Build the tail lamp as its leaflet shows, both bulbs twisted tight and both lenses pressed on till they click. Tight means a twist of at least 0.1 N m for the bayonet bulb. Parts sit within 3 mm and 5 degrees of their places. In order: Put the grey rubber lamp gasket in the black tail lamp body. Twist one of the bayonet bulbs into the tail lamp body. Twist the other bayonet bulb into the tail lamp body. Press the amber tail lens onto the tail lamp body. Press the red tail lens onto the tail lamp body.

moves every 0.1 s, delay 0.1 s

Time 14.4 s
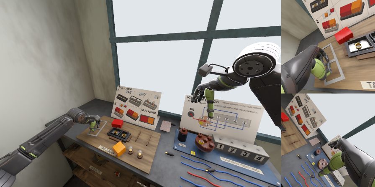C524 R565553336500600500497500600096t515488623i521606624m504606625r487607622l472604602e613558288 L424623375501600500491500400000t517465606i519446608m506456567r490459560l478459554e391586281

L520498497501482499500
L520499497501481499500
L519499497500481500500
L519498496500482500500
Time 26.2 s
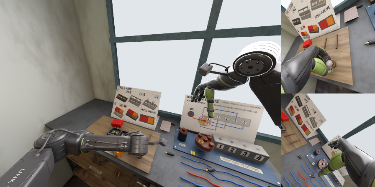C524 R565552336500600500497500600096t515488623i521606624m504606625r487607622l472604602e613557288 L500625336500600500512500401022t515473624i521436625m504436625r488438622l473434609e425573306

L499492499t501491498i500505499m500502499r500502500l500504500e500492501
L498478500t502479493i499510496m500504497
L493469505501499500500t503472490i499514495m500507497
L484469512500495500500
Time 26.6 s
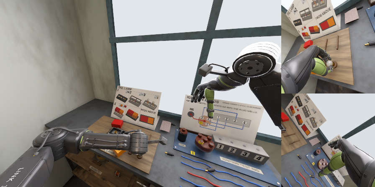C524 R565553336500600500497500600096t515488623i521606624m504606625r487607622l472604602e613558288 L500621336500600500512500401018t515470624i521438626m504438625r487443622l472440609e425571306

L475476521500492500500t502475491i499517494m501510497r500502500l500502500
L466487528500489500500t501483495i499513496m501508497
L462496532500488500500t501484495
L461499533500487500500e484497494
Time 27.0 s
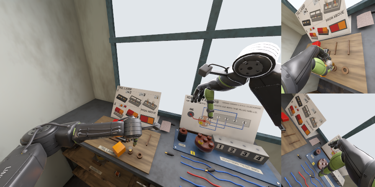C524 R565553336500600500497500600096t515488623i521606624m504606625r487607622l472604602e613558288 L492612343500600500520500402016t515469623i521438626m504437626r487443622l472441609e419566305

L462499533500487500500e487496495
L463498533501487500500e490497496
L463499532501487500500e493499497
L462498533501487500500
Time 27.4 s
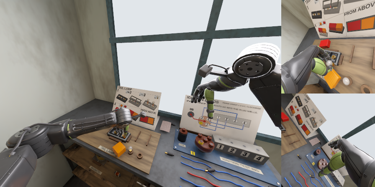C524 R565553336500600500498500600096t515488623i521606624m504606625r487607622l472604602e613558288 L474612359500600499541500409017t515470624i521438626m504438625r487444622l472442609e414565303

L464501531500488500500t502481494
L468504528500489500500t503480493i499513495
L477509521501492500500t503477492i499515494m501509496
L488515511501496501500t503475491i499516494m501510496
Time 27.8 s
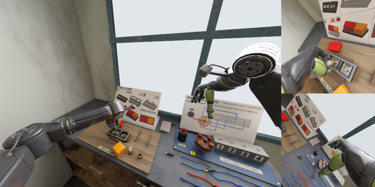C524 R565553336500600500497500600096t515488623i521606624m504606625r487607622l472604602e613558288 L459613372500600499557499418016t515469624i521438626m504438625r487444622l472442609e413565302

L496514503
L498507500501499500500
hold
L500499498
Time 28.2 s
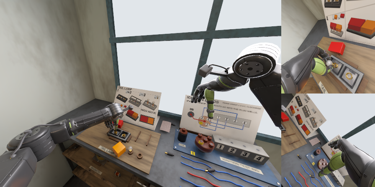C524 R565553336500600500497500600096t515488623i521606624m504606625r487607622l472604602e613558288 L456618376500600500560500420016t515469624i521438625m504438625r487444622l472442609e414568302

hold
L500501499
L501506499
L501510498
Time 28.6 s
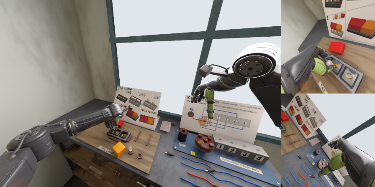C524 R565553336500600500497500600096t515488623i521606624m504606625r487607622l472604602e613558288 L456618376500600500560500420016t515469624i521438625m504438625r487444622l472442609e414568302

L500512498
L499511499
L499509499
L499506499500508500500e495499498
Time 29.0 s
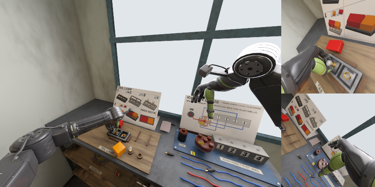C524 R565553336500600500497500600096t515488623i521606624m504606625r487607622l472604602e613558288 L456623375500600500560500420016t515469624i521438625m504438625r487444622l472442609e414571302

L499503499500521500500
L499503498499534500500
L499503498499545500500
L499503498500549500500e472499483
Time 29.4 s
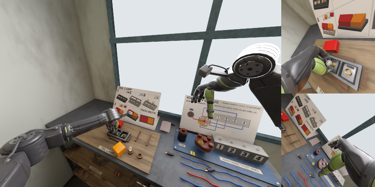C524 R565553336500600500497500600096t515488623i521606624m504606625r487607622l472604602e613558288 L456625376500600500536500407016t515469624i521438625m504438625r487444622l472442609e408571299

L499503498501547500500e478493487
L499503498500543499500
L498502498500540499500
L498502498500538500500
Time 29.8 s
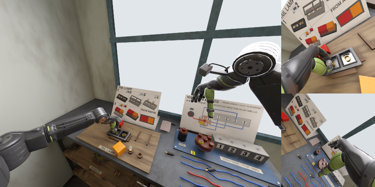C524 R565552336500600500497500600096t515488623i521606624m504606625r487607622l472604602e613558288 L456624375499600500476500403016t515469624i521438625m504438625r487444622l472442609e399568294

L499502498501536500500
L499502498500532499500
L499502498500527499500
L499502498500524500500
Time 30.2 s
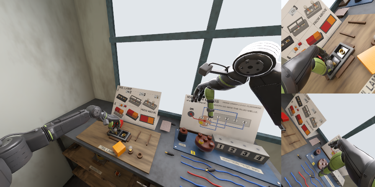C524 R565552336500600500497500600096t515488623i521606624m504606625r487607622l472604602e613557288 L456624375500600500427500432015t519469624i521438626m504439625r487444622l472442609e400571294

L499502498500518500500t497476491i499517493m500508496
L500502498500510500500t494477491i499518493
hold
hold
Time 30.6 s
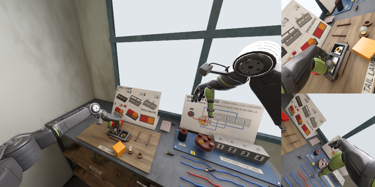C524 R565552336500600500497500600096t515488623i521606624m504606625r487607622l472604602e613557288 L455624375500600501412500452014t522468624i520438625m503440625r487444622l472442609e404573297

L499500498t496482494i500515495m501506498
L499499498t497493498i500506498m500502499
Lt500501500i500499500m500499500r500499500l500499500
Lt500503500i500497500m500497500r500497500l500497500
Lt500505500i500496500m500496500r500494500l500494500
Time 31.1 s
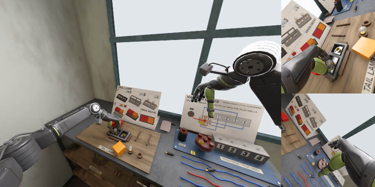C524 R565552336500600500497500600096t515488623i521606624m504606625r487607622l472604602e613557288 L455624374500600501412500453016t522468624i520436626m503439625r487444622l472442609e404573296

Lt496515500i500487499m501486499r500479500l498482500
Lt495512501i501489500m501485500r500482500l500483500
Lt494510500i501493500m501491500
Lt496503500i501499500
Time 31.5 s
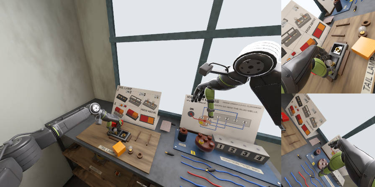C524 R565552336500600500497500600096t515488623i521606624m504606625r487607622l472604602e613557288 L455624374500600500412500453040t519480624i520425625m504426625r487426622l471426609e404573296

L500497499t498500500
L500485499l500499500
L501472498500499500500e498484501
L510472489500493500500
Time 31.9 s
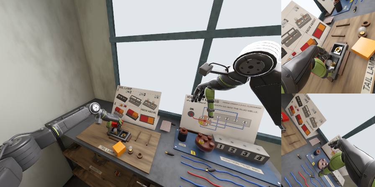C524 R565552336500600500497500600096t515488623i521606624m504606625r487607622l472604602e613557288 L455622374500600500412500453044t515483624i521424625m504423625r487423622l472422609e404572296

L519483477500487500500
L525492470500484500500
L527496469500483500500
L527499469500483499500
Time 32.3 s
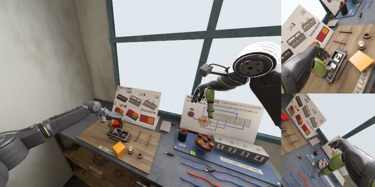C524 R565553336500600500497500600096t515488623i521606624m504606625r487607622l472604602e613558288 L462614367499600501420500440044t515483624i521424625m504423625r487423622l472421609e398566293

L527500469500483499500
L527500469499482500500
L526499469499482500500
L526499470500482500500
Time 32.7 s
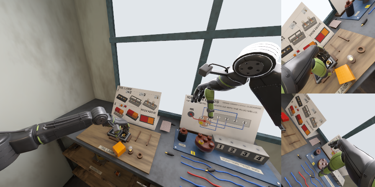C524 R565552336500600500497500600096t515488623i521606624m504606625r487607622l472604602e613558288 L474615354499600501438500422044t515483624i521424625m504423625r487423622l472421609e396564292

L525500471500483500500e515498511
L519505478500487499500e512500509
L512510486500492499500
L505509493
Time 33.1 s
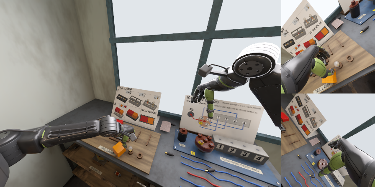C524 R565553336500600500497500600096t515488623i521606624m504606625r487607622l472604602e613558288 L484615343500600501458501409044t515483624i521424625m504423625r487423622l472421609e400563295

hold
hold
hold
L500508499499500500500
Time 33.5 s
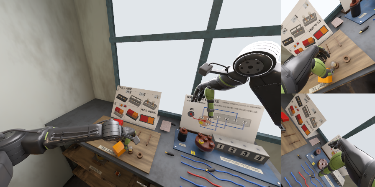C524 R565552336500600500497500600096t515488623i521606624m504606625r487607622l472604602e613557288 L486617341500600501460501408044t515483624i521424625m504423625r487423622l472421609e402564296

L500515499
L500517499
L500513499
L499507499
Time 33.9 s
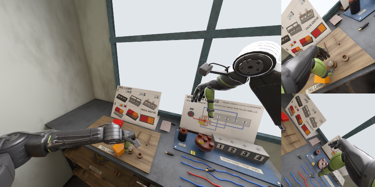C524 R565552336500600500497500600096t515488623i521606624m504606625r487607622l472604602e613557288 L486623341500600499460499408044t515483624i521424625m504423625r487423622l472421609e402567296

hold
hold
hold
Lt500495500i500505500m500504500r500506500l500505500
hold
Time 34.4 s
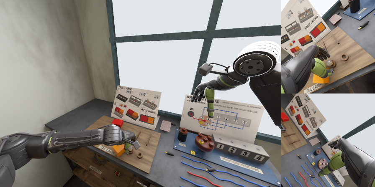C524 R565552336500600500497500600096t515488623i521606624m504606625r487607622l472604602e613557288 L486625341500600500460500408044t515482624i521424625m504424625r487424622l472421609e402568296

Li500505500m500504500r500506500l500505500
Lt500496500i500505500m500504500r500506500l500505500
Li500505500m500504500r500506500l500505500
Lt500496500i500505500m500504500r500506500l501505500
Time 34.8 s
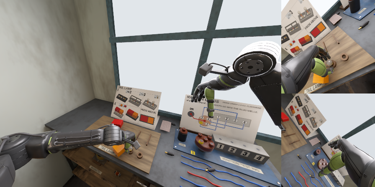C524 R565552336500600500497500600096t515488623i521606624m504606625r487607622l472604602e613557288 L486625341500600500460500408031t515477624i521431625m504429625r487432622l472429609e402568296

Lt500496500i500505500m500504500r500506500l501505500
Lt500496500i500505500m500504500r500506500l500505500
Lt499496500i500505500m500504500r500506500l500505500
Lt499496500i500503500m500504500r500506499l500505500
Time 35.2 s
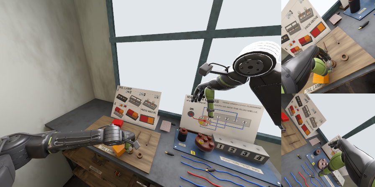C524 R565552336500600500497500600096t515488623i521606624m504606625r487607622l472604602e613557288 L486625341500600500460500408023t516473624i521437625m504434625r487439622l473435609e402568296

L500491499t500501500i500500499m500504501r500506499l500505500
L500477499t500501500m500504501r500506500l500505500
L499468503500497500500t501492498i500505499m500500499r500498500l500502500
L495468509500491500500t502480495i499510498m500502498
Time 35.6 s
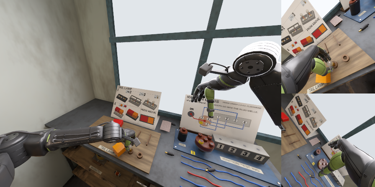C524 R565552336500600500497500600096t515488623i521606624m504606625r487607622l472604602e613557288 L486621341500600500460500408021t515474625i521438625m504438626r487447622l472441609e402566296

L492477515500487500500e505486504
L489488519500484500500t502482494i499512496m500505498
L488496520500483500500t502481493i499514495m500506497
L488498520501482500500
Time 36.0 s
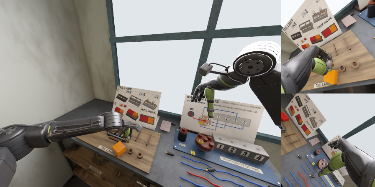C524 R565552336500600500497500600096t515488623i521606624m504606625r487607622l472604602e613557288 L482611348500600499480499402017t515469624i521438626m504436625r487443621l472441609e404561298

L489499520501482500500
L489500520500482501500t502480494i500514495
L489501519500483501500t502480493i500515495m501506498
L488500519501482500500t502479493
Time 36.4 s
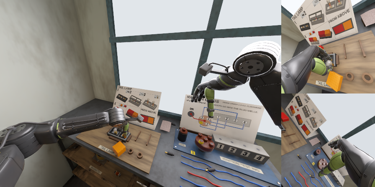C524 R565552336500600500497500600096t515488623i521606624m504606625r487607622l472604602e613557288 L478611358500600499507499400016t514469624i521438626m504437625r487443621l472441609e408561300

L488500519501482500500e512498506
L488503520500483500500t503478492m500507497
L491509516500486500500i498515494
L494516509500491500500i498516494
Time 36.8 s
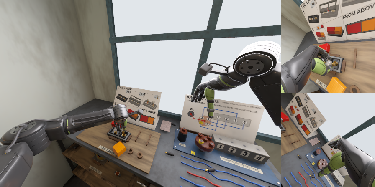C524 R565552336500600500497500600096t515488623i521606624m504606625r487607622l472604602e613557288 L473613366500600499532500405016t514468624i522438626m504436625r487443621l472441609e413561303

L497515503t504477492
L498506501501499500500
L499500499t504476491i499517494m501508497
Lt505475491
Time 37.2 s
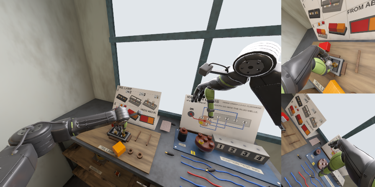C524 R565552336500600500497500600096t515488623i521606624m504606625r487607622l472604602e613557288 L472617368500600500537500407016t514469624i521438625m504437625r487443621l472441609e415564303

hold
L501501500t505475490i499518493
L503505501
L503509501
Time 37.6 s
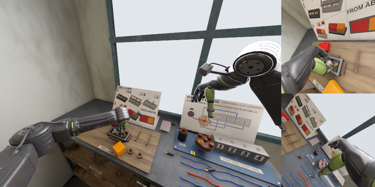C524 R565552336500600500497500600096t515488623i521606624m504606625r487607622l472604602e613557288 L472618368500600500537500407016t515468624i521438626m504437625r487443621l472441609e416564303

L501511500
L499511499
L499510499
L499506499500507500500
